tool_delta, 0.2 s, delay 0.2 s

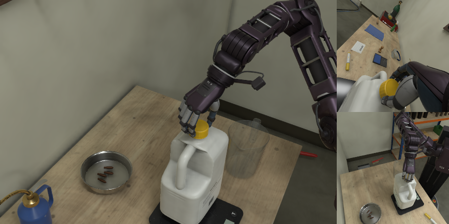R 109 623 691, 0 100 0, -80 0 -60, 39, tips 13 14 105, 18 64 105, 3 66 106, -11 60 102, -23 61 92. Camera 934, 4 64 76, 100 -6 0

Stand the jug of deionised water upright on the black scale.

R521506512500500489485t501532489i499483496m501488496r501496499l500500500
